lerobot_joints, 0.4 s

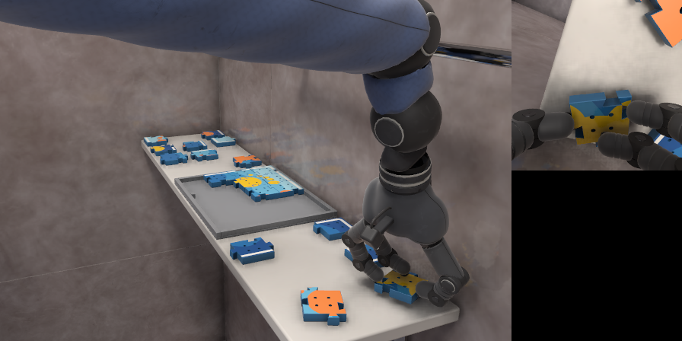R joints 103 66 -114 89 -62 9 5, 821 -580 21, 24 17 -96, -34 94 8, 33, tips 0 -32 159, 15 36 161, -15 12 157. Torso joints 579. Base. Camera 393 -1073 403, 36 87 -33, 92 -38 0
{"j1.pos": 103.3, "j2.pos": 66.4, "j3.pos": -113.7, "j4.pos": 89.0, "j5.pos": -61.9, "j6.pos": 8.8, "j7.pos": 5.0, "grip.pos": 22, "thumb_x.pos": 0.0, "thumb_y.pos": -31.8, "thumb_z.pos": 158.8, "index_x.pos": 15.2, "index_y.pos": 35.6, "index_z.pos": 161.4, "middle_x.pos": -15.2, "middle_y.pos": 12.1, "middle_z.pos": 157.1, "t1.pos": 579.5, "forward.pos": 0.0, "left.pos": 0.0, "turn_left.pos": 0.0}

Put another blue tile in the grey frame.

{"j1.pos": 104.4, "j2.pos": 66.6, "j3.pos": -113.0, "j4.pos": 89.3, "j5.pos": -63.5, "j6.pos": 9.0, "j7.pos": 5.2, "grip.pos": 11, "thumb_x.pos": 0.0, "thumb_y.pos": -22.1, "thumb_z.pos": 154.5, "index_x.pos": 15.2, "index_y.pos": 22.4, "index_z.pos": 156.4, "middle_x.pos": -15.2, "middle_y.pos": 9.9, "middle_z.pos": 155.9, "t1.pos": 579.5, "forward.pos": 0.0, "left.pos": 0.0, "turn_left.pos": 0.0}
